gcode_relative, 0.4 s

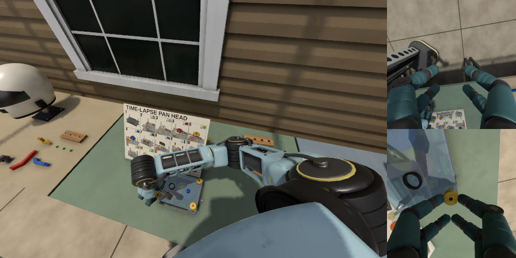R 359 9 89, 9 6 -99, -51 86 0, 19, tips 19 -18 131, 19 17 131, -19 7 128, -19 -9 128. L 236 473 371, 0 0 -100, 82 57 0, 40, tips 19 28 131, 19 -28 131, -19 -28 131, -19 27 131. Base. Head -30 48. Camera 120 -38 676, 58 -34 -74, -50 -87 0

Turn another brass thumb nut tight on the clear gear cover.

T1 G91 G1 X0.8 Y-1.6 Z-0.1 A-0.2 B-0.1 C-7.3 S3.8
T1 M100 (thumb) 0.0 1.4 -0.2
T1 M100 (index) 0.0 -1.2 -1.1
T1 M100 (middle) 0.0 -1.2 -0.4
T1 M100 (ring) 0.0 1.4 -0.4
T2 G91 G1 X0.0 Y0.0 Z0.0 A0.0 B0.0 C0.0 S40.4
